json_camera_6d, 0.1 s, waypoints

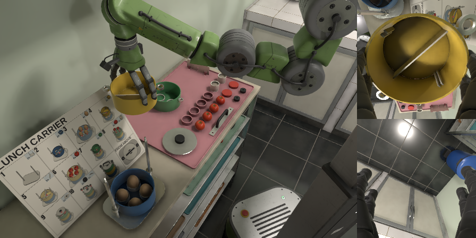R 754 -333 1237, 0 69 72, -100 -4 4, 126, tips 18 -74 147, 18 74 147, -18 74 147, -18 -74 147. L -141 -97 844, 0 69 72, -73 -50 48, 126, tips 18 74 146, 18 -74 146, -18 -74 146, -18 75 145. Base. Camera 859, 0 -69 -72
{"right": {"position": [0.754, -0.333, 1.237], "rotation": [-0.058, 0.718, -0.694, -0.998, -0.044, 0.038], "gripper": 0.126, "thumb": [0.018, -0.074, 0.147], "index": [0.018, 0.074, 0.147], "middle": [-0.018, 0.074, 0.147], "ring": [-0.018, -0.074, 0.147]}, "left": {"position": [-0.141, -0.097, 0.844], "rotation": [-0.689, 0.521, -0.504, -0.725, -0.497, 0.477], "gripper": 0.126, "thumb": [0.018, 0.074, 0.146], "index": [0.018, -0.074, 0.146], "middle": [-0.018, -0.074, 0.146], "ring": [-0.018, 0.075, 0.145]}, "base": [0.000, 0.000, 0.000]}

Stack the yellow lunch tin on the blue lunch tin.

{"right": {"position": [0.755, -0.333, 1.237], "rotation": [-0.058, 0.716, -0.696, -0.998, -0.047, 0.036], "gripper": 0.126, "thumb": [0.018, -0.074, 0.147], "index": [0.018, 0.074, 0.147], "middle": [-0.018, 0.074, 0.147], "ring": [-0.018, -0.074, 0.147]}, "left": {"position": [-0.142, -0.055, 0.790], "rotation": [-0.447, 0.641, -0.624, -0.895, -0.321, 0.311], "gripper": 0.117, "thumb": [0.018, 0.051, 0.152], "index": [0.018, -0.037, 0.153], "middle": [-0.018, -0.036, 0.153], "ring": [-0.018, 0.035, 0.152]}, "base": [0.000, 0.000, 0.000]}
